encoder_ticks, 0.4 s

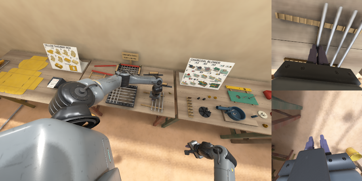R joints 58 10 -79 42 -68 -24 114, 554 -129 875, 0 -1 -100, 0 -100 1, 24. L joints 40 37 -54 58 -67 -31 -34, 500 356 847, 1 0 -100, 82 -57 1, 9. Torso joints 593. Base. Head 68 60. Camera 185 62 1710, 19 46 -87, 93 -37 0
2710,2163,1152,2524,1269,1775,3344,24,2506,2474,1429,2704,1282,1700,1665,9,593,0,0,2048,2822,2731

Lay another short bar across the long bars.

2710,2163,1152,2523,1269,1775,3344,24,2514,2509,1451,2783,1213,1690,1728,0,593,0,0,2048,2822,2731
